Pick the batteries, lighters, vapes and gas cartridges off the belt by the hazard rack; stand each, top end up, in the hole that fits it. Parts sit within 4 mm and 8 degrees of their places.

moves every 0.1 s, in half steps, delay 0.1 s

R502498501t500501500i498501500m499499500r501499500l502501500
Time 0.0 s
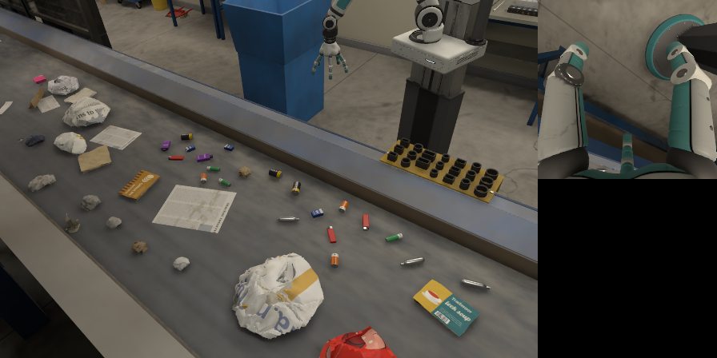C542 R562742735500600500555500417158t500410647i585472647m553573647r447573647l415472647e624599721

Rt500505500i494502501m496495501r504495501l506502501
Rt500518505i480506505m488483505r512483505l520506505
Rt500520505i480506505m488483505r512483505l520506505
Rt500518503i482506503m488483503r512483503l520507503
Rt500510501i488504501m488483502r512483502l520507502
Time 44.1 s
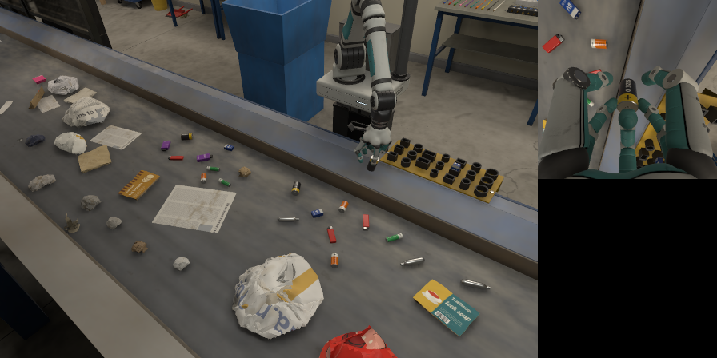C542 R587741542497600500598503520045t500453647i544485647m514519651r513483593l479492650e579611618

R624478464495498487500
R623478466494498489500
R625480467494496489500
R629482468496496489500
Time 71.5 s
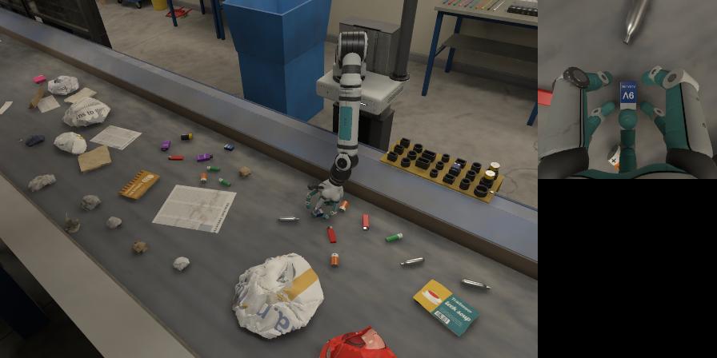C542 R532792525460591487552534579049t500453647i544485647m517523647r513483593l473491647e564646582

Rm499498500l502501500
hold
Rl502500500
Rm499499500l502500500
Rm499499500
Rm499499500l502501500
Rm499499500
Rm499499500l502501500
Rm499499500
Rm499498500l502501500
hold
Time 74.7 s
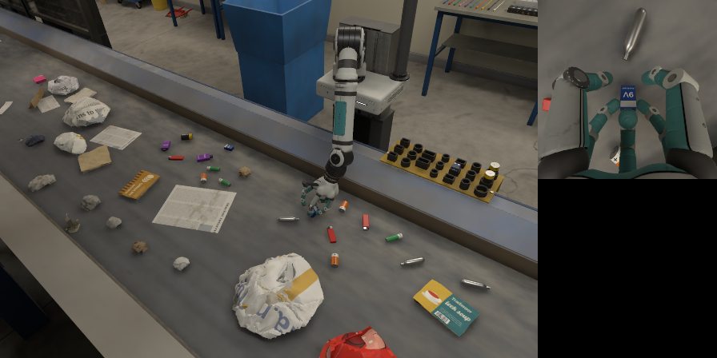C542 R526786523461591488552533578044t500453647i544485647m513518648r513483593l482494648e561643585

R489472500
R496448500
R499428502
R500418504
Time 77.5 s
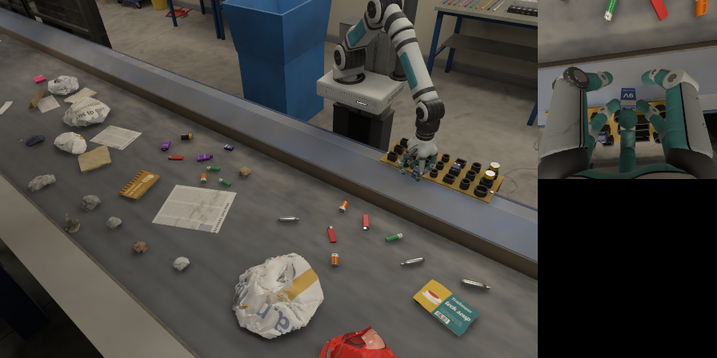C542 R623741523501600502517498598044t500453647i544485647m513518648r513483593l482494648e594623603

R614484510509484489500
R598496512509488491500
R563510511505492494500
R530518507502496496500
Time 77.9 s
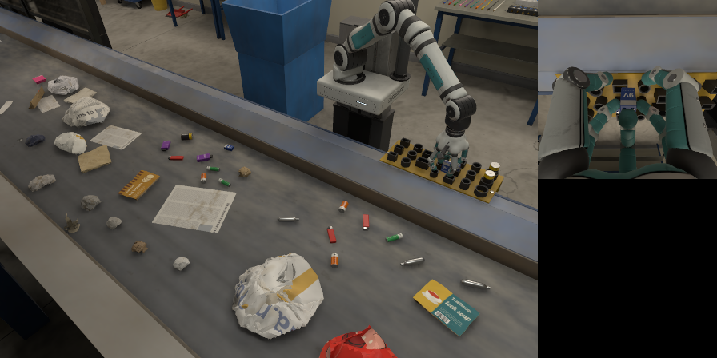C542 R648738525508599510506489599044t500453647i544485647m513518648r513483593l482494648e604629600

R507524503
R499524502501500498500
R499516502
hold
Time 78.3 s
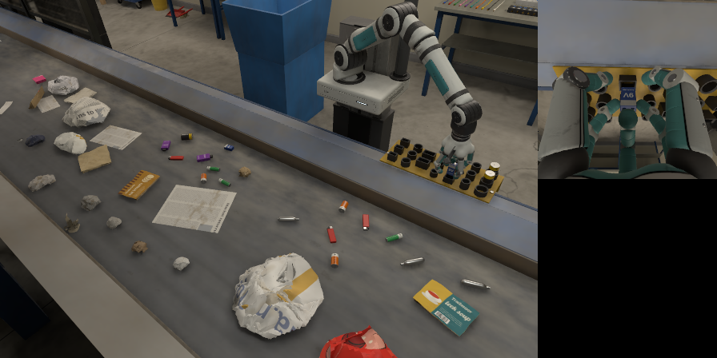C542 R652743525509599512504488599044t500453647i544485647m513518648r513483593l482494648e606632598

R499498502
hold
Rm496495500l507502499
Rm496494499l510503496
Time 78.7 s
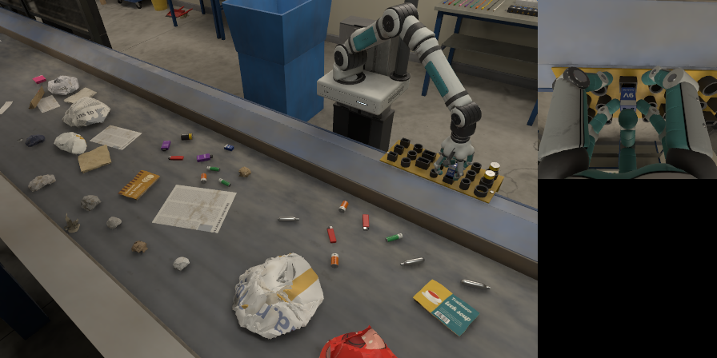C542 R652744525509599512504488599044t500453647i544485647m513518648r513483593l482494648e606633598

Rl509504496
Rm495494498
Rm494494497l505505497
hold
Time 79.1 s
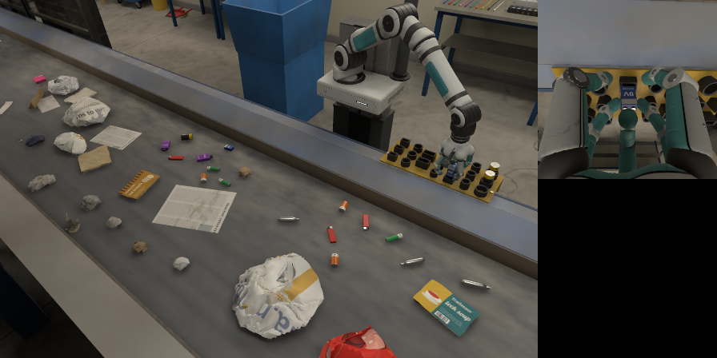C542 R652744525509599512504488599044t500453647i544485647m514517650r513483593l485493648e606633598

hold
hold
hold
hold
R499502502507500503500
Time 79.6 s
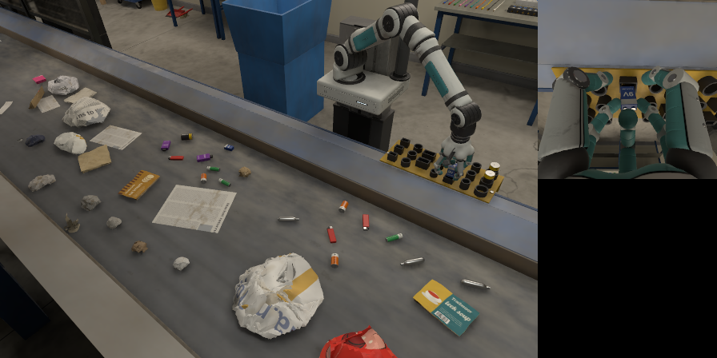C542 R652744525509599512504488599044t500453647i544485647m514517650r513483593l484494648e606633598

R502504501515500507500
R503506499511500505500
R500504500
R498506504
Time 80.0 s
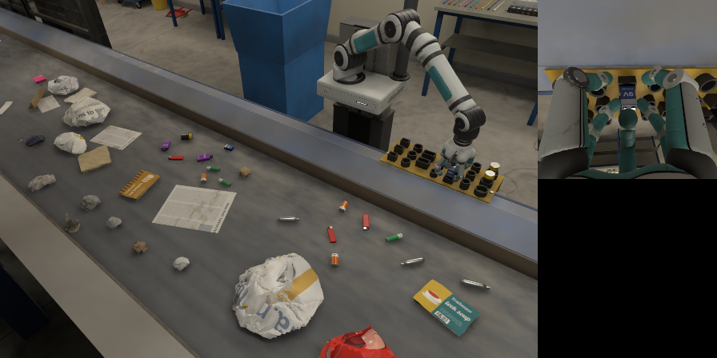C542 R653745525506598519504481598044t500453647i544485647m514517650r513483593l484494648e608637595

R498510504
R499520502
R499526502
R498520504
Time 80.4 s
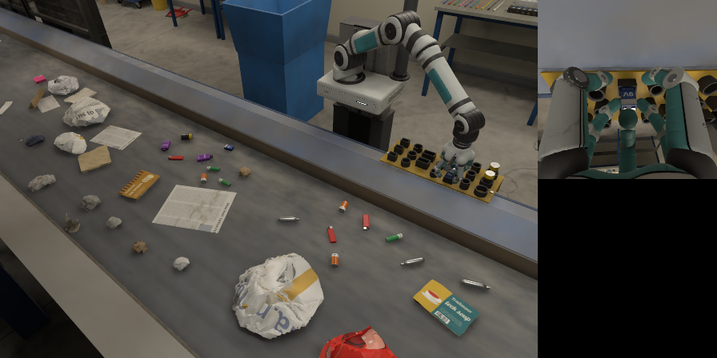C542 R653748525506598519504481598044t500453647i544485647m514517650r513483593l484494648e608638594

R500510504
hold
R499500502
hold
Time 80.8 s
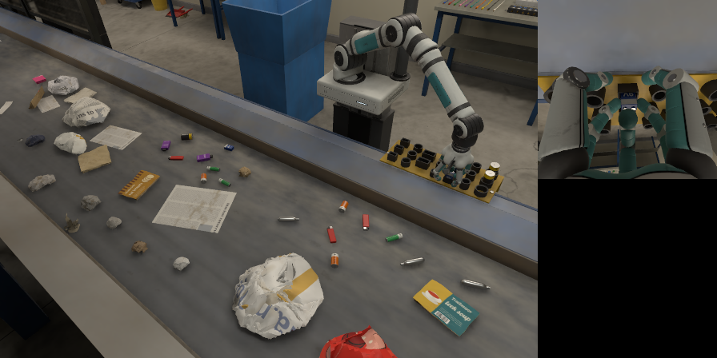C542 R653752525506598519504481598044t500453647i544485647m514517650r513483593l484494648e608640593

hold
Rm502502500l494498500
Rm503504500
Rm504505501l494498500
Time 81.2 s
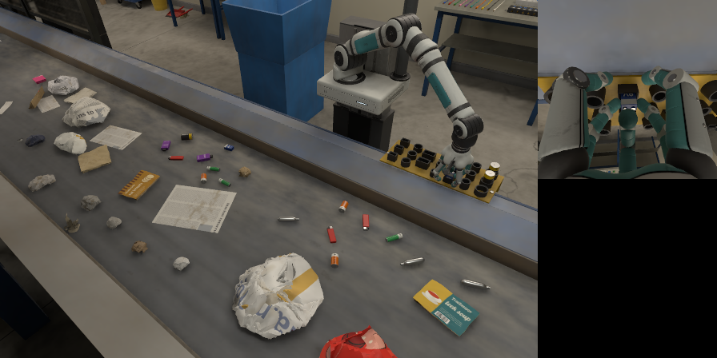C542 R653752525506598519504481598044t500453647i544485647m514517650r513483593l483494648e608640593

Rm502503500l493498500
Rm500502498
Rm500502499l496499499
Rm500502498l498500499
